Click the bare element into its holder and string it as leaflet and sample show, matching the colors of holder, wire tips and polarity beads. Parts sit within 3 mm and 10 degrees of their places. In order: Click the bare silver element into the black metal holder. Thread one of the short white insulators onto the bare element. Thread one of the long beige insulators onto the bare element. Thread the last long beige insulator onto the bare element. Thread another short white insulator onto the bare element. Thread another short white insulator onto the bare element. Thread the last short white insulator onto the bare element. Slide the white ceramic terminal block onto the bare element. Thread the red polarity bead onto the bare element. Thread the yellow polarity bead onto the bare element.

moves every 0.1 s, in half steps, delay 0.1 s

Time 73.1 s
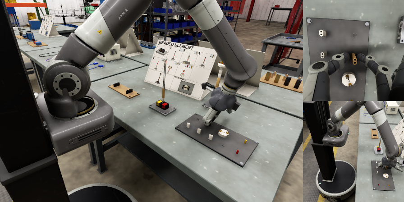C530 R566615411489596524573492568017t500478676i530625657m500518678r470622659e500483391

Rt500505500m500495500
Rt500506500m500495500
Rm500495500
Rt500501499m500498499
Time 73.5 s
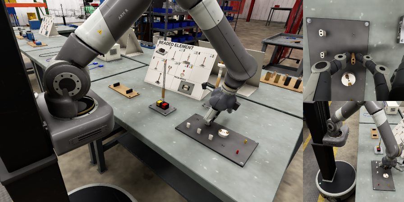C530 R566614411489596524573492568007t500483676i530625657m500513678r470622659e500483391

Rt500503498i500499501m500494497r500501499
Rt500505497i500494505m500490495r500497502
Ri500491508r500493506
R499496498i500492507r500492506
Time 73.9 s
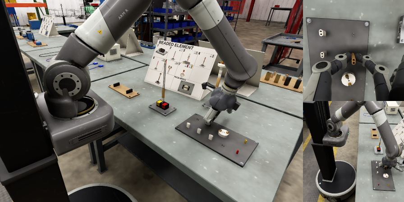C530 R566614411489596524573492568004t500484676i530623659m500512678r470620661e500483391

R499490498i500492506r500494504
R499478498i500492506r500495503
R497466500i500494504r500493504
R494452500r500492505
